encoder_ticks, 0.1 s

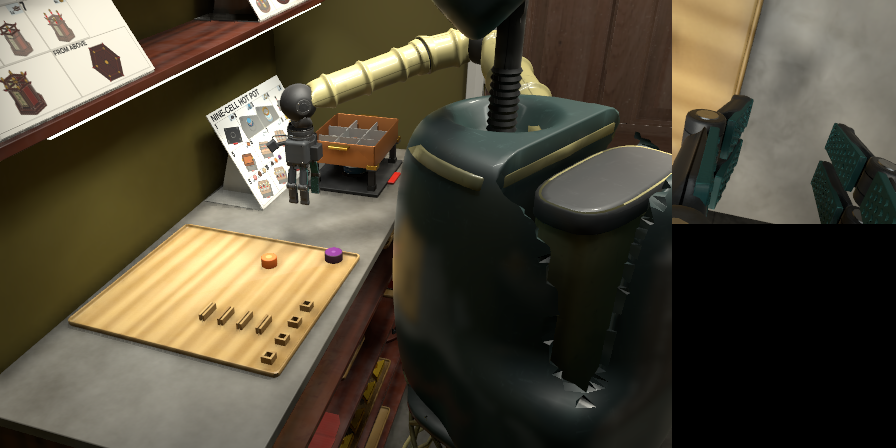R joints 109 40 69 112 -80 -78 41, 681 -116 132, 0 -1 -100, 46 -89 1, 56. Torso joints 655. Base. Camera -477 794 828, 66 -58 -47, -67 -74 -3
3287,2508,2833,3322,1140,1164,2510,56,655,0,0,2048

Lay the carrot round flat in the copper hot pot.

3274,2458,2839,3330,1136,1183,2567,56,654,0,0,2048
